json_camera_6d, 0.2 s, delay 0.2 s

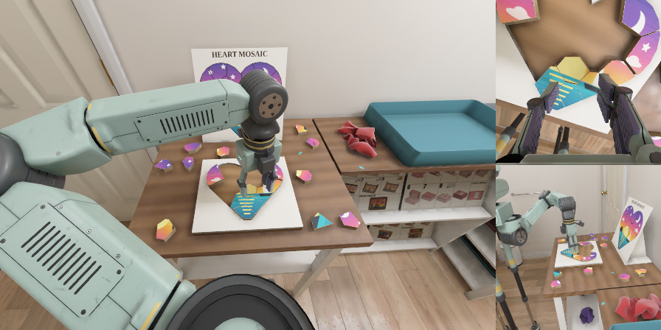R 21 55 504, -1 70 72, 90 -30 31, 57. Base. Head -5 46. Camera 1317, 0 -70 -72
{"arm": {"position": [0.021, 0.055, 0.504], "rotation": [-0.429, -0.651, 0.626, 0.903, -0.301, 0.306], "gripper": 0.057}, "base": [0.000, 0.000, 0.000], "head": [-0.091, 0.800]}

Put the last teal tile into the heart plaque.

{"arm": {"position": [0.121, 0.090, 0.472], "rotation": [-0.598, -0.576, 0.557, 0.802, -0.429, 0.416], "gripper": 0.057}, "base": [0.000, 0.000, 0.000], "head": [-0.093, 0.800]}
